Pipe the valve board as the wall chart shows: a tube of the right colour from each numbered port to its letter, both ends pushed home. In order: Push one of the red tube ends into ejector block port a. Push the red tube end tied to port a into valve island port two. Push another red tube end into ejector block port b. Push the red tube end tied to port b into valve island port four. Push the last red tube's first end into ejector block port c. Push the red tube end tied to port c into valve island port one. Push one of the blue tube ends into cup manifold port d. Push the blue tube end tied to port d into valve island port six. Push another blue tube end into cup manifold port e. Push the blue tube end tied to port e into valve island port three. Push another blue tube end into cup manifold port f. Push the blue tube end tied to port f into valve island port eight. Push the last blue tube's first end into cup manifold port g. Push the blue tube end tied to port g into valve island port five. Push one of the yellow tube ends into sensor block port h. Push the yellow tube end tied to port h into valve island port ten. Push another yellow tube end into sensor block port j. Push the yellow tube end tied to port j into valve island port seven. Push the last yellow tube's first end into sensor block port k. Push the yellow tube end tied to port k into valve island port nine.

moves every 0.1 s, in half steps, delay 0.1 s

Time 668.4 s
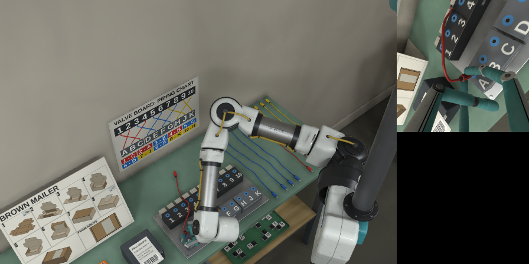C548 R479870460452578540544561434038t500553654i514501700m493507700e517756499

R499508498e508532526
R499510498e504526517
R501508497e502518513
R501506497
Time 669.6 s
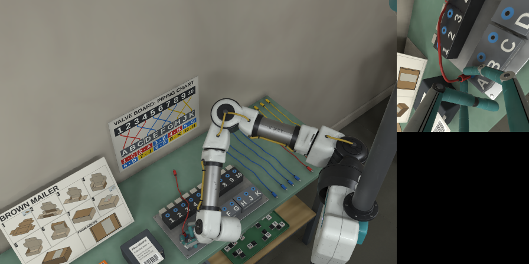C548 R478872460450578539542561433038t500553654i513500699m493507700e518761502

R509500503489500517500e517524539
R511500505489500517500e520530544
R508500502492500510500i491500498
R506502501i491499498
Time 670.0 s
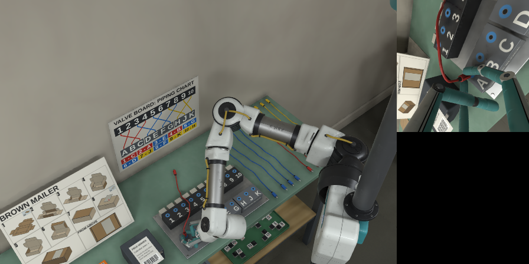C548 R479873461444575534537560429038t500553654i512499699m492507700e521766509

R502502499499500503500
hold
hold
hold
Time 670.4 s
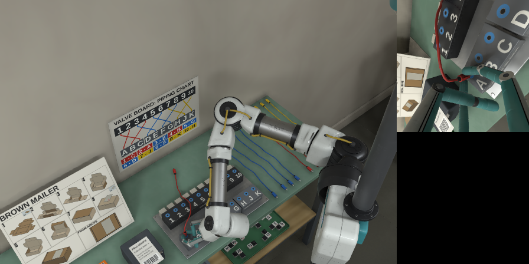C548 R479873461442575533536560428037t500553654i512498699m492506700e521767509

hold
R502502499
hold
hold
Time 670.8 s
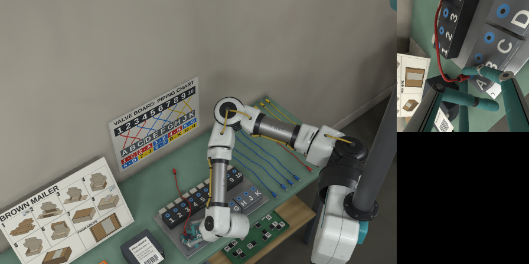C548 R480873461442575533536560428037t500553654i512497699m492506700e521767509

R501502497
hold
hold
R502500499
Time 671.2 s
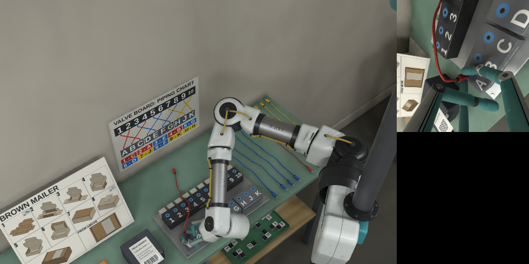C548 R479873461442575533536560428037t500553654i511497699m493507700e521767509

hold
R504502499
hold
R503504498
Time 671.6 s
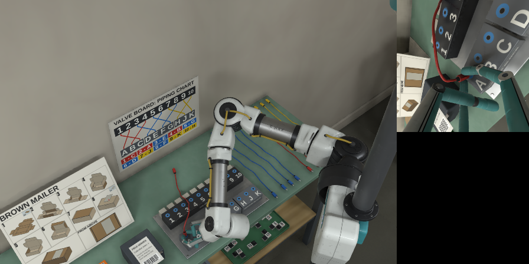C548 R480873461442575533536560428037t500553654i511497699m492507700e521767509

R502502499
hold
hold
R504502499498500504500
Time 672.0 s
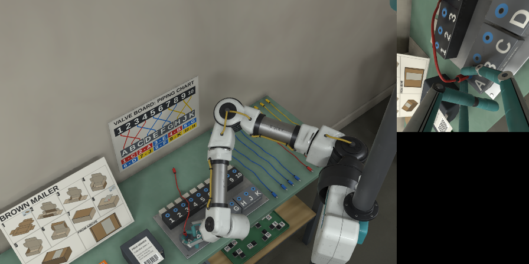C548 R480874461442575533536560428037t500553654i511496698m492507700e521767509

R504502499496500508500e511522517
R506504501e514530522
R504504499e514534522
hold
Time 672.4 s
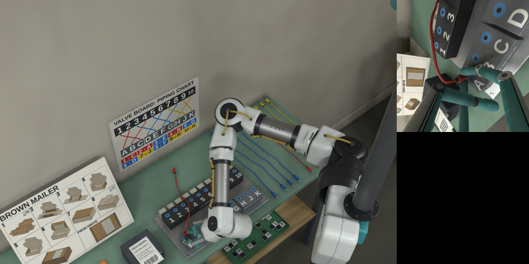C548 R480874461440573532534560427037t500553654i510495698m492507700e522770511

hold
hold
R500502500
R500504500
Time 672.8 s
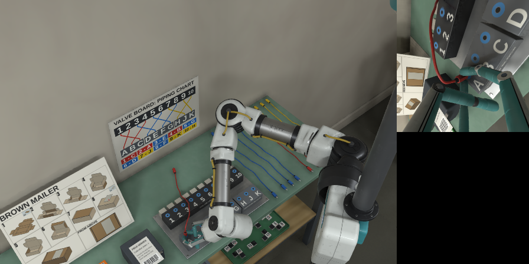C548 R480874461440573532534560427037t500553654i509495698m492507700e523772512

hold
R500504500
hold
hold
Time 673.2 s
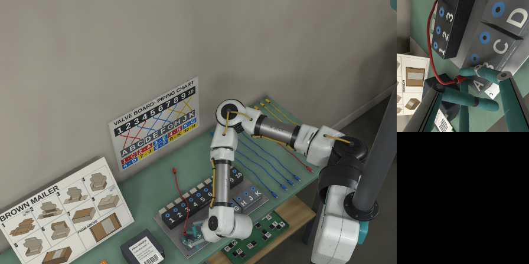C548 R480875461440573532534560427037t500553654i508494697m492508700e523773512

hold
Ri509505500m495503500
Ri507504498m492505500
Ri507504498m491505500
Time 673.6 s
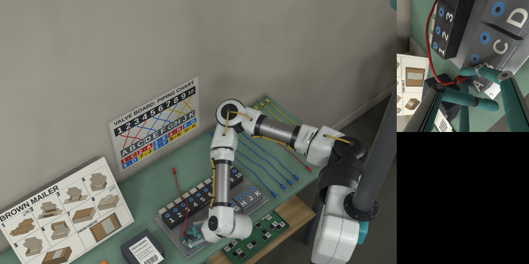C548 R480875461440573532534559427040t500553654i512497697m490509700e523773513

Ri507503500m491505501
Ri504502502m495503501
Ri501504502m501499500
Ri499506504m505496500
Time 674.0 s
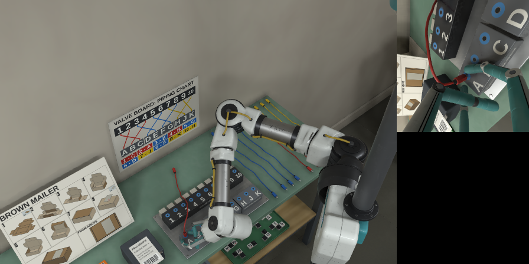C548 R480875461440573532534560427049t500553654i517499697m482514701e523773513

Ri498509504
Ri497511504m503498500
R501500497i500513503
Ri504514502
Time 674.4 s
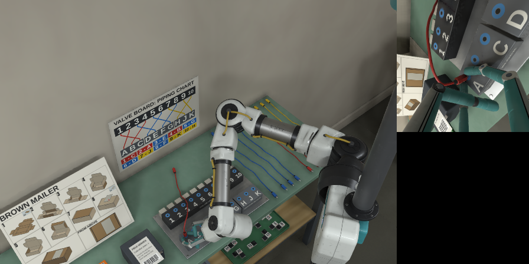C548 R480875461440573532534560427043t500553654i513501699m486510701e523773513

Ri508513502
Ri509510501
Ri510507501
R501498497499500496500i516508502
R497490499501498483500i519506503
R493482500502498470500i520506504
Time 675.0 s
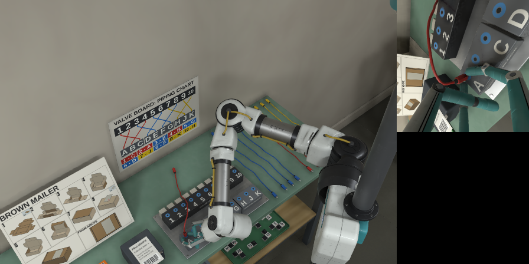C548 R480874461442575532536559428047t500553654i519504697m486510701e523772513

R488476501500496460500i516504504
R487474499500496457500i504500504
R484472498498496458500i491497502
R486472497499496462500m500499499e504472507
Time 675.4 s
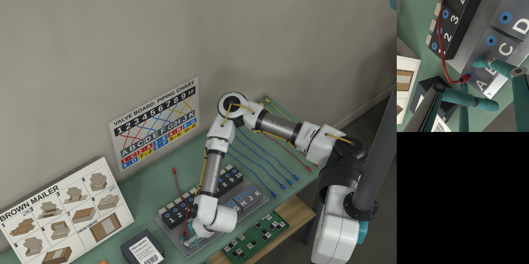C548 R479872462458585531549550429056t500553654i532507702m486510701e524767515

R488474496498496468500m499499499e502478499
R491480497498496475500
hold
Rm499500500
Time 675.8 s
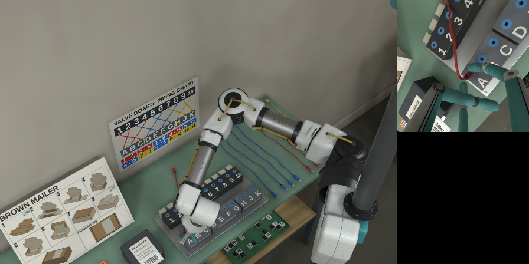C548 R478869461473592530559540429049t500553654i522504702m486509700e524763514

hold
hold
R503498498
R504498499502500499500
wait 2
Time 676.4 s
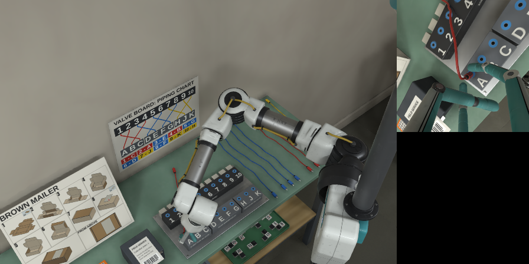C548 R478868461475592530559539430049t500553654i522504702m485509700e524762515

hold
Ri488501500m507495500
Ri486501499
Ri488500498
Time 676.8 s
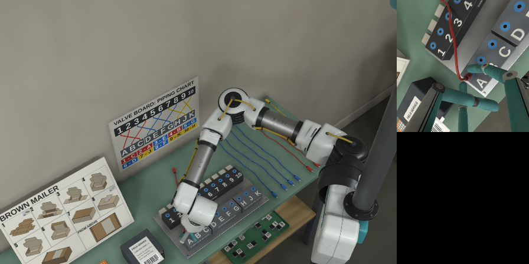C548 R479868462475592530559539430043t500553654i516505702m488507700e524762515

hold
Ri497500498m502499499
Ri497500498m503499499
Ri495500497m504499499
Ri494501497m505499499
Ri493501497m506499498
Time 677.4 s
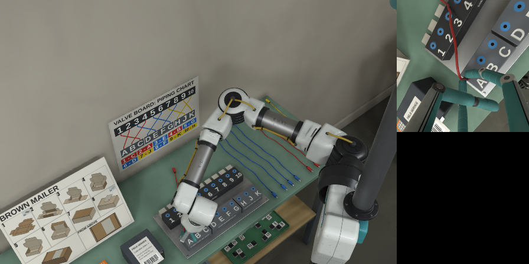C548 R479868462475592530559539430036t500553654i509504699m491505700e524762515

Ri492501498m507498498
Ri491501499m508498497
Ri490500499m509497496
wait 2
R502502499
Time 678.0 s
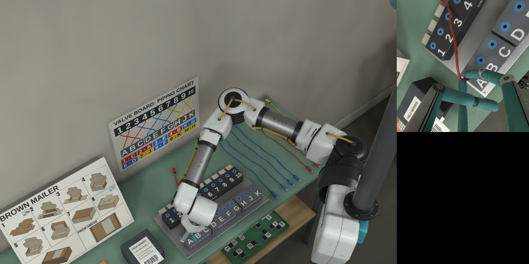C548 R479868462475592530559539430035t500553654i508504700m491504700e524762515

R502506499
R504508499
R504508499
R504508499i499501500m502502501
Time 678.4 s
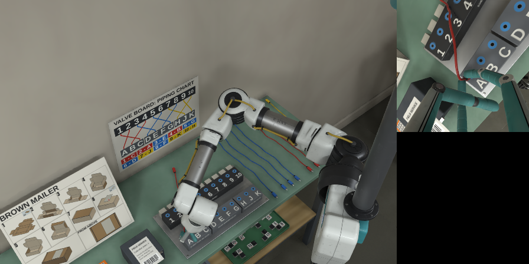C548 R479869462475592530559539430034t500553654i508503700m491502699e524763515

R503510498i499503499m503504501
R503510498i499505499m504507502
R503512498i498507500m505509502
R503512498i496508501m505511502
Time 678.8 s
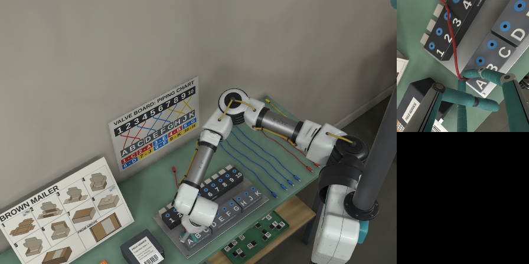C548 R479870462475592530559539430035t500553654i510504699m493503700e524763515

R505514497i494508501m504512501
R505516497
R505516497
hold
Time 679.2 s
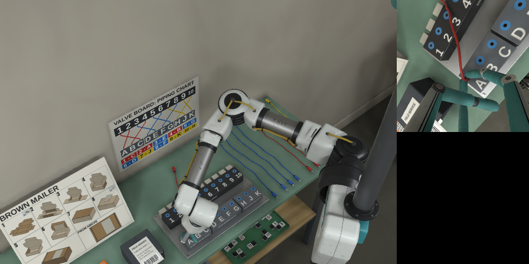C548 R479870462475592530559539430036t500553654i510506700m493505700e524764514

Ri496496499m499499499
Ri494495499m499498499
Ri493495499m499499499
Ri493501500m501505500
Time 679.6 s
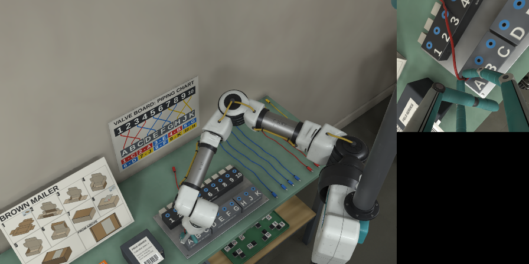C548 R479871461475592530559539430034t500553654i508500699m491500698e524764514

Ri493507501m503510501
R500502500i494512501m505515502
R500496500
R502494499500500500500
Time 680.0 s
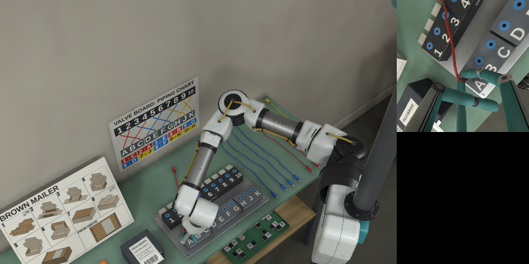C548 R479871462475592530559539430035t500553654i507503700m491504700e524764514

Ri501502499m503501500
Rm505498499
Ri501499497m507496498
Ri499499498m508497498
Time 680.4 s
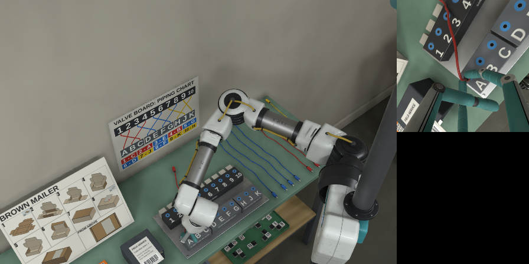C548 R479870462475592530559539430035t500553654i509505699m491504700e524764515

Ri497499499
Ri507504499m495505499
Ri511507499m492507498
Ri511507499m492507498
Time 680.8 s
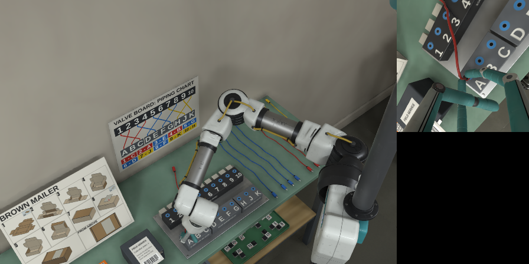C548 R479871462475592530559539430038t500553654i512506698m491504699e524764515

Ri505503501m489507500
Ri499500502m495503502
Ri497499502m499500502
hold
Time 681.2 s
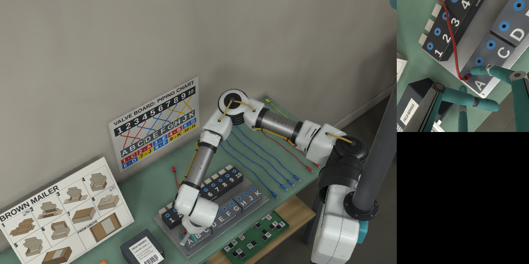C548 R479871462475592530559539430053t500553654i519510699m480512699e524764515

hold
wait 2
R512480485
R522458471
R535426458501496497500
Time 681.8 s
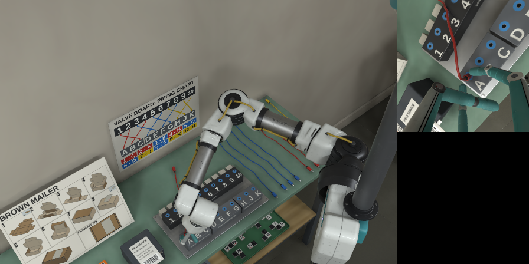C548 R480869461475592530559539430049t500553654i517510699m482510700e524763514

R538402460504490492500
R523384492510474479500
R504382531516456463500e523424513
R479404569521442452500
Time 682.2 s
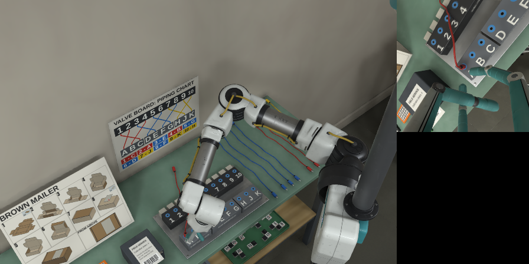C548 R485853457478593531568537437049t500553654i517510699m482510700e525752514

R465434588522436447500
R459466597524434446500
R459486597524434446500
R463500596524434446500
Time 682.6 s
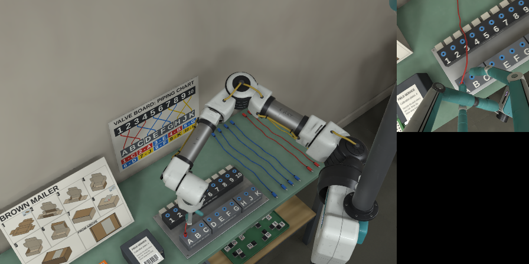C548 R481843470492593537591521466049t500553654i517510699m482510700e528747517

R465506593523432448500
R470512592523432448500
R473514590523432448500
R478518589525434447500
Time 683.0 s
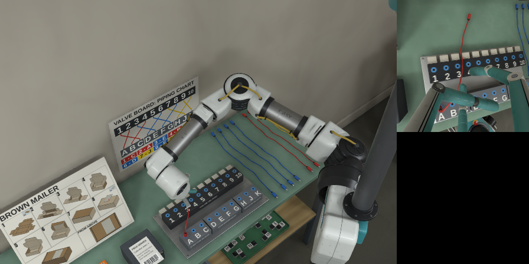C548 R475844490505587550599489510049t500553654i517510699m482510700e527749515

R478522586525434447500
R481526587523434448500
R482530589523432448500
R485536589523432448500
